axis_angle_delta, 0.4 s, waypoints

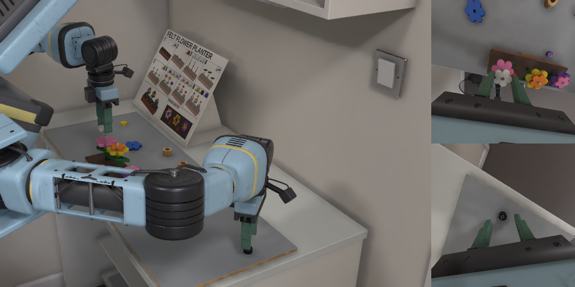R 515 -434 52, 0 0 -100, -84 -55 0, 48. L 463 87 155, -1 0 -100, -16 -99 0, 37. Base. Camera -214 -1161 784, 59 68 -44, 76 -65 1

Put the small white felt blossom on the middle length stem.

right position: 0.0 0.0 0.0
left position: 0.0 -0.2 -1.2; rotation: -0.65 -0.55 -0.52 0.1; gripper: 3.2
base: 0.0 0.0 0.0
